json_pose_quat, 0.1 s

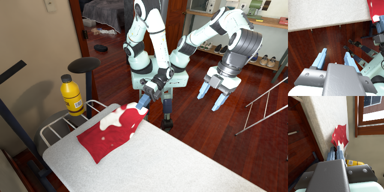R 387 -180 922, 62 -65 -43, 30 -31 90, 9. L 500 64 1036, -2 -18 -98, -89 -44 10, 59. Camera 900 -243 1400, -77 12 -62, 13 99 3
{"right": {"position": [0.387, -0.180, 0.922], "rotation": [0.497, 0.784, 0.317, 0.198], "gripper": 0.009}, "left": {"position": [0.500, 0.064, 1.036], "rotation": [0.081, 0.848, -0.523, 0.040], "gripper": 0.059}}

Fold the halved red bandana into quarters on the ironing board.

{"right": {"position": [0.403, -0.197, 0.961], "rotation": [0.409, 0.834, 0.334, 0.160], "gripper": 0.004}, "left": {"position": [0.500, 0.063, 1.036]}}
